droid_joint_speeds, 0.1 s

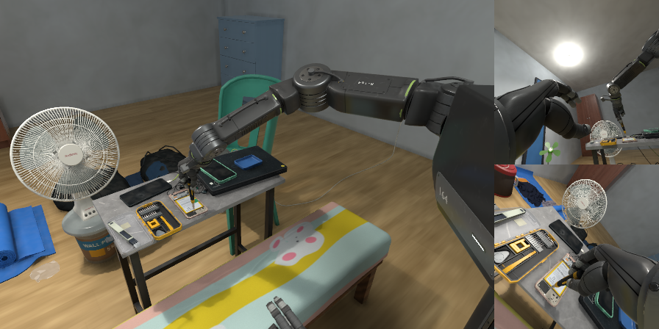R joints 92 32 -118 66 62 -60 86, 674 -298 103, -2 -5 -100, 80 -60 1, 6, tips 14 30 104, 20 48 105, 6 50 105, -8 36 46, -19 35 42. L joints -8 42 -37 109 26 38 26, 398 83 110, 53 -82 -19, -42 -7 -90, 41, tips 12 -13 105, 20 -66 106, 5 -66 105, -8 -34 55, -18 -33 50. Torso joints 551. Camera 416 414 602, 11 -86 -50, -99 -12 0

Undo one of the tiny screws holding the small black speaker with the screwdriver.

[-0.02, 0.32, 0.08, 0.11, 0.28, 0.82, -1.44, 1.00, 0.000, 0.000, 0.000, 0.000, 0.000, 0.000, 0.000, 0.000, 0.000, 0.000, 0.000, 0.000, 0.000, 0.000, 0.000, 0.00, 0.00, 0.00, 0.00, 0.00, 0.00, 0.00, 0.49, 0.000, 0.000, 0.000, 0.000, 0.000, 0.000, 0.000, 0.000, 0.000, 0.000, 0.000, 0.000, 0.000, 0.000, 0.000, 0.000]
